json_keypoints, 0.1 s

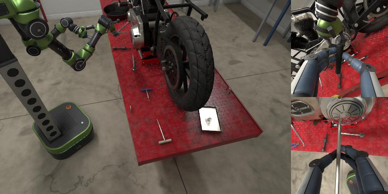R 666 -153 1047, 50 1 -87, -38 -89 -23, 0, tips 0 -5 144, 12 4 146, -12 3 146. L 534 -95 1087, 85 -50 -13, -44 -56 -70, 11, tips 0 14 144, 12 -14 146, -12 -14 146. Base. Camera -165 -1317 1906, 47 46 -76, 72 -70 2
{"right": {"points": [606.1, -154.9, 1151.1, 669.5, -144.3, 1049.3, 661.8, -162.1, 1044.6], "thumb": [0.0, -4.8, 144.4], "index": [11.5, 3.8, 146.0], "middle": [-11.5, 3.1, 146.5]}, "left": {"points": [431.5, -34.7, 1102.6, 527.3, -103.8, 1076.0, 540.8, -86.4, 1097.5], "thumb": [0.0, 14.0, 144.2], "index": [11.5, -14.0, 145.6], "middle": [-11.5, -13.6, 145.5]}, "base": [0.0, 0.0, 0.000]}

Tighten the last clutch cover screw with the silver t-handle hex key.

{"right": {"points": [606.2, -155.0, 1176.7, 669.6, -144.4, 1074.9, 662.0, -162.3, 1070.2], "thumb": [0.0, -2.7, 143.6], "index": [11.5, 2.4, 145.0], "middle": [-11.5, 0.4, 145.3]}, "left": {"points": [431.2, -34.7, 1128.3, 529.3, -100.7, 1105.6, 538.1, -89.4, 1119.6], "thumb": [0.0, -5.1, 135.2], "index": [11.5, 3.3, 137.9], "middle": [-11.5, 3.3, 137.7]}}
